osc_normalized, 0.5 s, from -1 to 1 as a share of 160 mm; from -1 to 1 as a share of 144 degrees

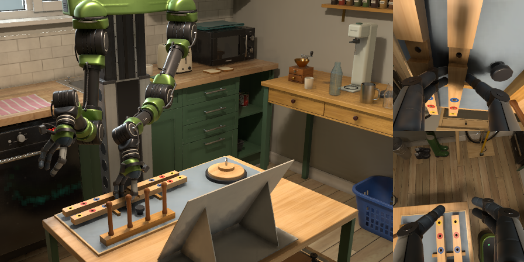R 506 -573 199, 5 -50 -87, -99 -11 0, 50, tips 0 -34 146, 12 33 147, -12 33 147. L 568 -340 41, 4 -29 -96, 99 14 0, 28, tips 0 19 146, 12 -26 146, -12 -26 147. Base. Camera 1964 -978 847, -78 53 -34, 56 83 0

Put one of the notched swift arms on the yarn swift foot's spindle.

[0.000, 0.000, 0.000, 0.000, 0.000, 0.000, 0.22, 0.000, 0.000, 0.000, 0.000, 0.000, 0.000, 0.000, 0.000, 0.000, 0.001, -0.002, 0.248, 0.000, 0.000, 0.000, 0.86, 0.000, -0.159, -0.080, 0.000, 0.137, -0.049, 0.000, 0.132, -0.048, 0.000, 0.000, 0.000]
